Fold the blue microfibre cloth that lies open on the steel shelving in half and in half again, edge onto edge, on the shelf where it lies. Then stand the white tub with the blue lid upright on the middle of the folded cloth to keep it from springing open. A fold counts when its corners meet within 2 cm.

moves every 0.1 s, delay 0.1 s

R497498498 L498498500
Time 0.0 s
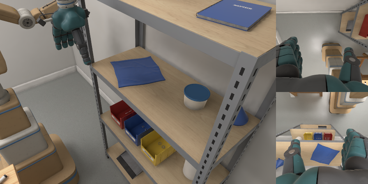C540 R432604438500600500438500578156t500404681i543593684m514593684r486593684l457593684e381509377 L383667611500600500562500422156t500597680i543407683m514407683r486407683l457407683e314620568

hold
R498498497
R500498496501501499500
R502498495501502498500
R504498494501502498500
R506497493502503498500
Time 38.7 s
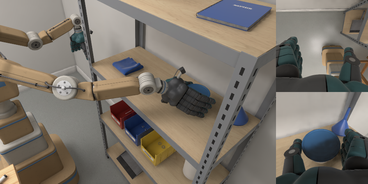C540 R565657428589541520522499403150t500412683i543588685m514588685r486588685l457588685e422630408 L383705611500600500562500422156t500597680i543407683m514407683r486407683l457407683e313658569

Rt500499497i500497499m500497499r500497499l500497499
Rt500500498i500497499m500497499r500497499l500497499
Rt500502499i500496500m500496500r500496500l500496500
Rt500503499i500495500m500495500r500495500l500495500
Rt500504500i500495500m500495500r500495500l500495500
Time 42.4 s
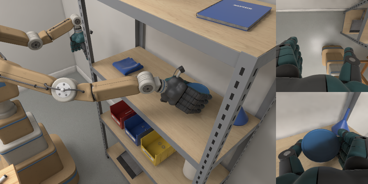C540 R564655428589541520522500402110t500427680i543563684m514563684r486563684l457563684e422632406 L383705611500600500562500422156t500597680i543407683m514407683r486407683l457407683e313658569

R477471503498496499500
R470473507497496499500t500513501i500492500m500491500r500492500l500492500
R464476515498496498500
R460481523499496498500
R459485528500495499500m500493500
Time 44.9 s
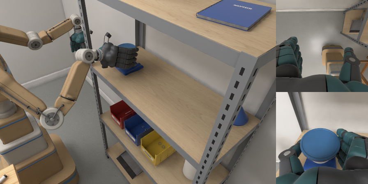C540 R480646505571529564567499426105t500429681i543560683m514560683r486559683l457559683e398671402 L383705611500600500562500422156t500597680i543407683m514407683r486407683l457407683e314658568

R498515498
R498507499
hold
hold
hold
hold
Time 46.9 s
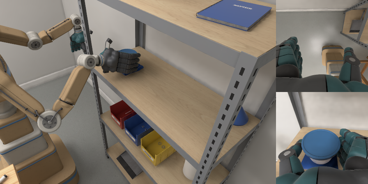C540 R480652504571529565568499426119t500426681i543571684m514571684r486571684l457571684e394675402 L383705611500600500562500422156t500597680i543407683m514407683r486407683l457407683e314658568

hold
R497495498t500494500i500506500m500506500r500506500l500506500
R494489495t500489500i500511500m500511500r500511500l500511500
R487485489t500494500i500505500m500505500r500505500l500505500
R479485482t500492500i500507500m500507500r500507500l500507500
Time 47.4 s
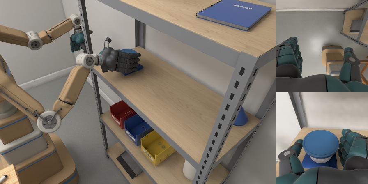C540 R479650503571529564568500426134t500419681i543579684m514579684r486579684l457579684e394674400 L383705611500600500562500422156t500597680i543407683m514407683r486407683l457407683e314658568

R472486476t500494500i500505500m500505500r500505500l500505500
R468487471501499501500
R465487469502498501500
R465489469502498501500
R470492475501498501500
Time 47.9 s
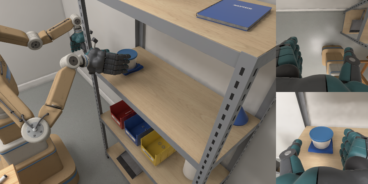C540 R463643488570529566568502427147t500412681i543585684m514585684r486585684l457585684e394661376 L383704611500600500562500422156t500597680i543407683m514407683r486407683l457407683e314658568

R483495487
R495497497
hold
R499498500
L498498499
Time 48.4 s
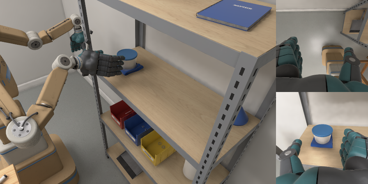C540 R457642484568529567569503428147t500412681i543585684m514585684r486585684l457585684e393647362 L383705611500600500562500422156t500597680i543407683m514407683r486407683l457407683e314658569

hold
hold
hold
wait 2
R498498498
hold
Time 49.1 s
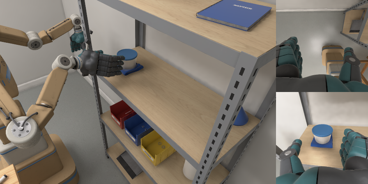C540 R457642484568529567569503428147t500412681i543585684m514585684r486585684l457585684e393647362 L383705611500600500562500422156t500597680i543407683m514407683r486407683l457407683e314658568

hold
hold
hold
hold
hold
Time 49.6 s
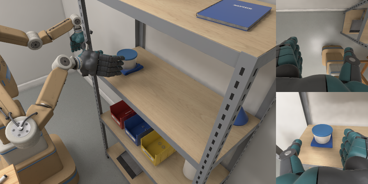C540 R457642483568529567569503428147t500412681i543585684m514585684r486585684l457585684e393646362 L383705611500600500562500422156t500597680i543407683m514407683r486407683l457407683e314658569

hold
hold
hold
hold
hold
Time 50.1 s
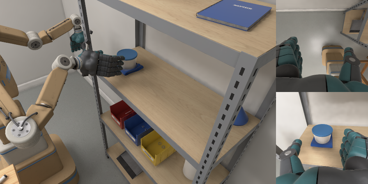C540 R457642483568529567569503428147t500412681i543585684m514585684r486585684l457585684e393646362 L383705611500600500562500422156t500597680i543407683m514407683r486407683l457407683e314658569

done
